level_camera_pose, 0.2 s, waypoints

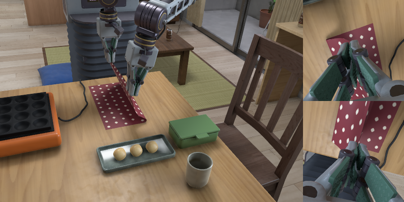R -139 456 1025, 0 100 0, -93 0 -36, 2. L -36 456 788, -20 98 -7, -91 -22 -36, 2. Camera 589, 3 54 84, 100 -5 0
R465614506500600500407500464002 L491614447480598493409478464002

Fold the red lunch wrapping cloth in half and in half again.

R465614506500600500407500464000 L491614447479598492409478464000
